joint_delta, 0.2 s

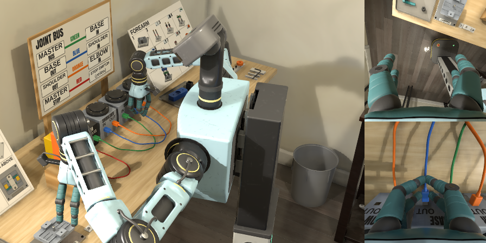R joints 45 82 -57 90 84 -78 -67, 424 -497 51, 0 0 -100, 28 96 0, 0, tips 18 -5 131, 19 5 131, -19 13 130, -19 -13 130. L joints 114 89 -79 130 -65 116 -43, 303 329 312, 0 0 -100, 0 -100 0, 112, tips 19 66 131, 19 -66 131, -19 -66 131, -19 66 131. Torso joints 683. Base. Camera -185 1251 1221, 20 -81 -55, -97 -25 2

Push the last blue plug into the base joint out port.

R506485503481493493493500t500524484i500464473m500466478r500534478 L500499500499500500500500 B500500500
